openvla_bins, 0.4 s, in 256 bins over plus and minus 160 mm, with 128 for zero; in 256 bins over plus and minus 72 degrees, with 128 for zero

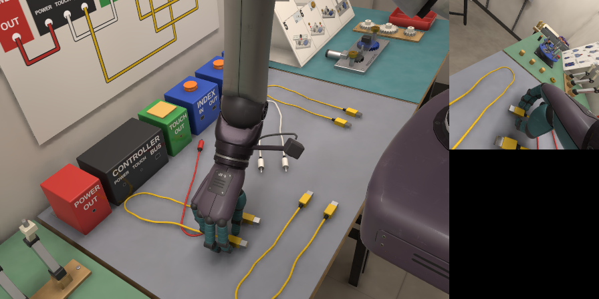R 9 157 717, 10 77 63, -51 59 -63, 23, tips 15 27 124, 24 66 125, 6 66 125, -10 40 66, -21 39 60. Base. Camera 1394, -8 -76 -64

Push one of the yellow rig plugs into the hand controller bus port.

128 128 128 128 128 128 26 128 130 128 128 125 128 128 124 128 128 128 128 128 128 128 128 128 128
